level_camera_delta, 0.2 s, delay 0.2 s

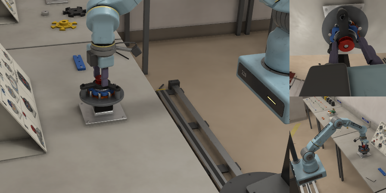R -99 629 1188, 0 100 0, -45 -1 89, 48. Base. Camera 743, 1 49 87, 100 -2 0

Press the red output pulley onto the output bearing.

R501494498 B500500500
